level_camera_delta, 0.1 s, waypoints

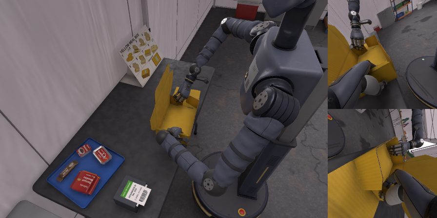R 74 957 953, -48 88 8, -16 0 -99, 0, tips 12 41 122, 17 53 125, 4 53 125, -13 52 122, -29 52 109. L 60 975 654, 21 98 2, -30 8 -95, 4, tips 18 -44 122, 21 -63 124, 4 -64 123, -13 -63 121, -28 -66 109. Base. Camera 1759, -2 73 68, 100 3 0

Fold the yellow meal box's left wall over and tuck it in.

R501514502500500497500t506526487i503484493m501493497r501495497l501498499 L498520498499497497496t501477488i499510497m500500500r500502499l501501500 B500500500
